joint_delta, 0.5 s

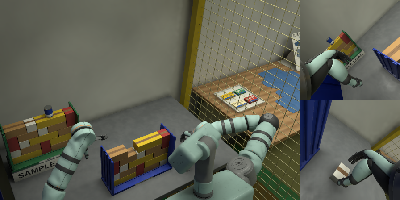R joints 85 93 -83 131 71 -69 112, 481 -283 70, 4 15 -99, 96 -28 -1, 61, tips 13 2 105, 18 76 106, 4 76 105. L joints 70 68 -13 115 122 -134 99, 498 258 276, 0 -8 -100, -100 1 0, 62, tips 13 -2 105, 18 -76 106, 3 -76 105. Torso joints 198. Base. Camera -393 556 1188, 67 -46 -58, -53 -84 5

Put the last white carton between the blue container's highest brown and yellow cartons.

R496495499499491500506501t500500500i500500500m500500500 L500500500500500500500501t500500500i500499500m500500500 B500500500
